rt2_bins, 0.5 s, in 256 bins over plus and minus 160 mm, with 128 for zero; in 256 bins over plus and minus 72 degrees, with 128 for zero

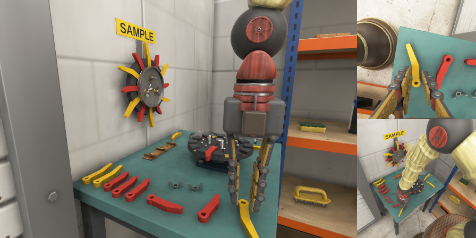R 444 28 49, 0 0 -100, 99 15 0, 23. Base. Camera 430 372 260, 39 -90 -21, -92 -39 0

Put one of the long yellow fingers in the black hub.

0 127 129 117 128 128 128 211 128 128 128
